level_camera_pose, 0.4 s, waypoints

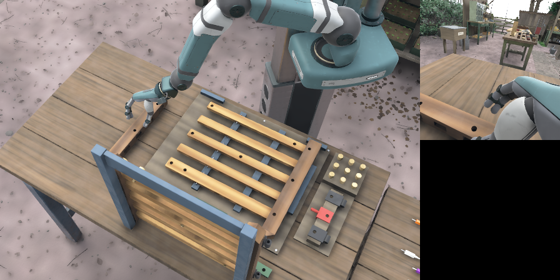R -260 1316 905, -29 84 -47, -85 0 52, 52, tips 15 13 124, 24 80 125, 6 80 125. Base. Camera 1397, 0 85 53, 100 0 0
R435829476471584453415500552052t500500500i500500500m500500500 B500500500

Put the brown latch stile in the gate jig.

R434841479471584454415500553052i499500500
